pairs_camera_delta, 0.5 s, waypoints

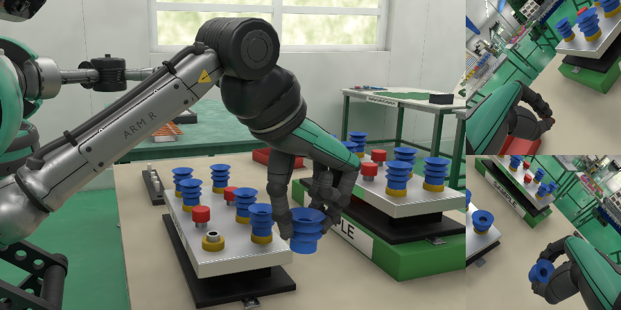R 81 78 475, -1 96 26, 85 -13 51, 29, tips 16 24 124, 24 66 125, 6 68 125, -10 43 56, -22 42 51. L 115 -36 1131, 17 95 26, -98 15 11, 3, tips 15 -37 124, 23 -53 125, 6 -58 126, -10 -42 58, -22 -41 53. Base. Camera 373, 0 -97 -26

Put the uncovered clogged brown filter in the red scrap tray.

R: position x=+0 y=+0 z=+0 grip=-15 thumb thumb_x=+3 thumb_y=+36 thumb_z=-14 index index_x=-3 index_y=-21 index_z=-8 middle middle_x=+0 middle_y=-19 middle_z=-8 ring ring_x=+0 ring_y=+0 ring_z=+0 little little_x=+1 little_y=-1 little_z=+1 | L: position x=+34 y=+2 z=+119 rotation rx=-0.4 ry=-12.4 rz=-5.2 grip=-3 thumb thumb_x=+0 thumb_y=-6 thumb_z=-2 index index_x=+0 index_y=+0 index_z=+0 middle middle_x=+0 middle_y=+4 middle_z=-2 ring ring_x=+0 ring_y=+0 ring_z=+0 little little_x=+0 little_y=+0 little_z=+0
